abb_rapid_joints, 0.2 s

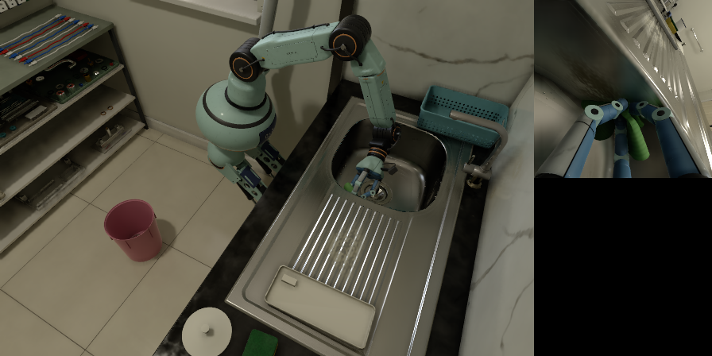R joints -1 47 96 -77 67 -136, 480 -219 785, -2 -90 -44, -95 -12 28, 5, tips 0 -1 146, 1 15 145, -15 5 140. Torso joints 182. Base. Camera 543 -959 1714, -31 56 -77, 88 47 -1
MoveAbsJ [-0.6,47.5,96.2,-76.6,67.3,-136.3], vmax, fine, tool0;
g_MoveTo 5.3;
Set_thumb [0.0,-0.7,146.3];
Set_index [1.5,15.5,145.4];
Set_middle [-15.0,4.7,140.2];
Set_torso [182.5];
Set_base [0.0,0.0,0.0];

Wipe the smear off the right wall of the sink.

MoveAbsJ [-0.2,47.5,96.2,-77.4,66.8,-136.4], vmax, fine, tool0;
g_MoveTo 14.2;
Set_thumb [0.0,22.5,129.8];
Set_index [-19.0,-11.3,123.3];
Set_middle [0.2,0.1,132.5];
